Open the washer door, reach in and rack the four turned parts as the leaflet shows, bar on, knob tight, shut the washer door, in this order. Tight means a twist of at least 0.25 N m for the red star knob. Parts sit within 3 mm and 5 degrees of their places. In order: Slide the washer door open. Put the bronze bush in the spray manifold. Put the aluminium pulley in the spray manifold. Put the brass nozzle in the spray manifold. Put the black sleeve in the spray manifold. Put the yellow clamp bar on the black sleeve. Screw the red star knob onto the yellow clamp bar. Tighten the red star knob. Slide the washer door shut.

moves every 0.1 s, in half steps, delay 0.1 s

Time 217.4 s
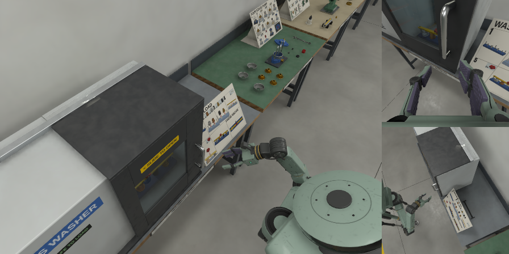C550 R541757418419557512515500599060e642797406

hold
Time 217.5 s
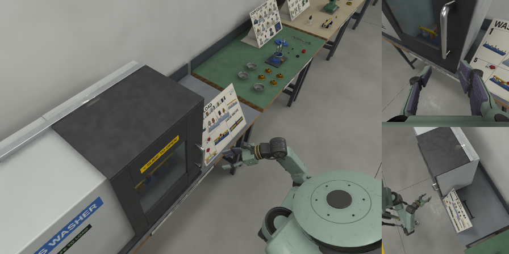C550 R541757418419557512515500599060e641797406

done
